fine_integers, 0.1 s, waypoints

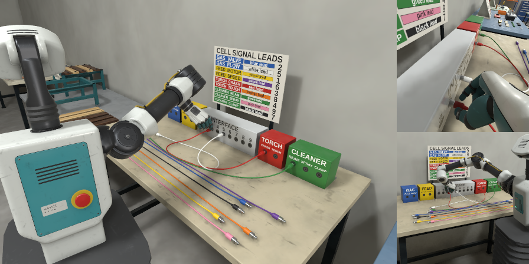R 346 -690 68, 8 -49 -87, -99 -16 0, 6, tips 15 33 124, 15 65 125, 6 45 62, -10 43 56, -22 42 51. Base. Camera -625 -2 587, 76 -50 -42, -54 -84 1
34626,-68969,6759,20950,-17844,5558,623,1482,3342,12355,1547,6470,12538,641,4459,6219,-1015,4279,5597,-2192,4189,5107,0,0,0

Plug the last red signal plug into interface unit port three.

34292,-66885,9896,20939,-17833,5659,1417,1457,2613,12358,1491,6736,12539,641,4362,6915,-1014,4125,6168,-2136,4022,5570,4,32,5
